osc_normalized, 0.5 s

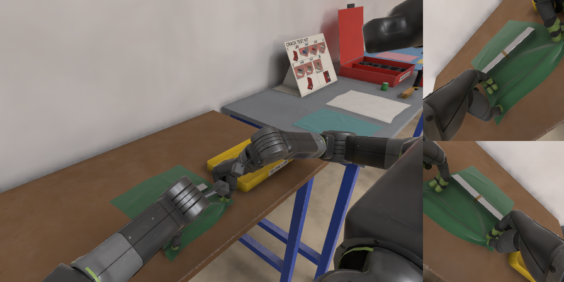R 479 -10 823, 0 6 -100, 98 18 1, 0, tips 14 39 125, 23 48 125, 3 47 126, -10 43 56, -22 42 51. L 467 183 815, 0 3 -100, -99 10 0, 36, tips 15 -21 124, 24 -73 125, 6 -71 125, -10 -40 66, -21 -39 60. Base. Camera 46 420 1353, 65 -58 -50, -67 -75 0

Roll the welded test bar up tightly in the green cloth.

[0.000, 0.000, 0.000, 0.000, 0.000, 0.000, 1.00, 0.000, 0.000, 0.000, 0.000, 0.000, 0.000, 0.000, 0.000, 0.000, 0.000, 0.000, 0.000, 0.000, 0.000, 0.000, 0.034, -0.002, 0.000, 0.000, 0.000, 0.000, 0.50, -0.001, -0.024, 0.001, 0.000, 0.023, 0.002, 0.000, 0.038, 0.001, 0.000, 0.000, 0.000, 0.000, 0.000, 0.000, 0.000, 0.000, 0.000]
